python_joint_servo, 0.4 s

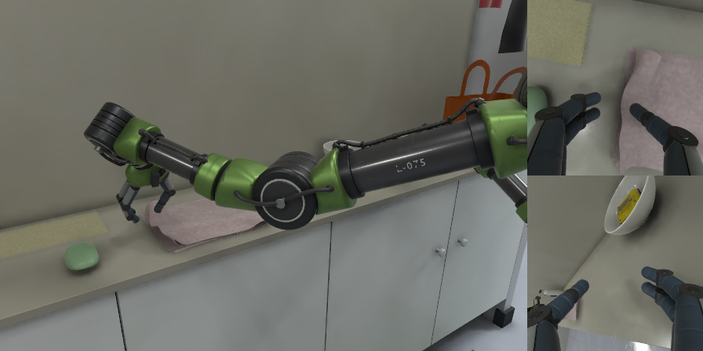R joints 8 6 114 85 -61 90, 638 -112 86, 74 52 -42, 0 -63 -77, 70, tips 0 -44 145, 12 43 147, -12 43 147. L joints 37 60 48 46 -109 65, 711 572 62, 36 4 -93, 8 -100 -2, 38, tips 0 28 145, 12 -27 147, -12 -27 147. Torso joints 461. Camera -109 766 436, 80 -49 -35, -53 -85 -1
right.servo_j([0.134, 0.105, 1.987, 1.485, -1.065, 1.572])
right.gripper.move(0.070)
right.move_thumb(0.000, -0.044, 0.145)
right.move_index(0.012, 0.043, 0.147)
right.move_middle(-0.012, 0.043, 0.147)
left.servo_j([0.648, 1.045, 0.844, 0.805, -1.901, 1.134])
left.gripper.move(0.038)
left.move_thumb(0.000, 0.028, 0.145)
left.move_index(0.012, -0.027, 0.147)
left.move_middle(-0.012, -0.027, 0.147)
torso.move(0.461)

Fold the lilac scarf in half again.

left.servo_j([0.653, 1.067, 0.871, 0.842, -1.934, 1.167])
left.move_index(0.012, -0.027, 0.146)
left.move_middle(-0.012, -0.027, 0.146)
